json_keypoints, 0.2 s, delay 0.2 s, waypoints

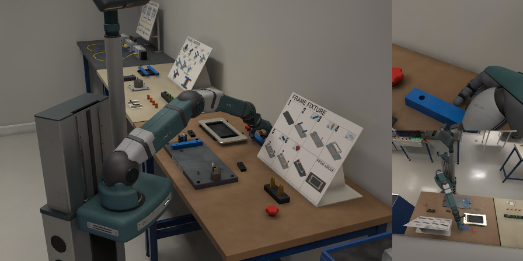R 245 786 19, -31 33 -89, 73 68 0, 21, tips 15 22 124, 15 72 125, 7 44 74. Base. Camera 798 -1002 807, -40 83 -38, 90 43 0
{"arm": {"points": [282.8, 746.2, 126.1, 230.4, 772.0, 19.2, 260.5, 800.3, 19.3], "thumb": [14.8, 21.8, 124.0], "index": [15.0, 72.4, 125.0], "middle": [6.6, 43.7, 73.7]}, "base": [0.0, 0.0, 0.000]}

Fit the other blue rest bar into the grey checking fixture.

{"arm": {"points": [282.8, 746.1, 124.9, 233.2, 774.7, 18.2, 257.4, 797.6, 18.2], "thumb": [14.9, 27.4, 124.0], "index": [15.1, 65.8, 125.1], "middle": [6.6, 43.8, 73.9]}, "base": [0.1, 0.0, 0.000]}
